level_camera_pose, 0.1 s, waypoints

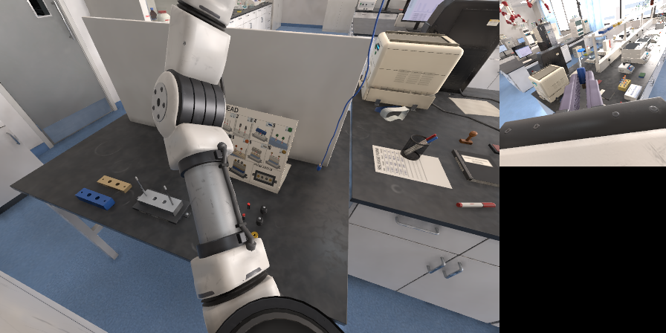R 247 -160 464, 93 6 36, 36 0 -93, 11. Base. Head 20 44. Camera 659, 0 69 72, 100 0 0
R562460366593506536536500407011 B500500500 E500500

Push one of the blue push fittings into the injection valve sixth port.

R562456333597491521521500402000 E498500
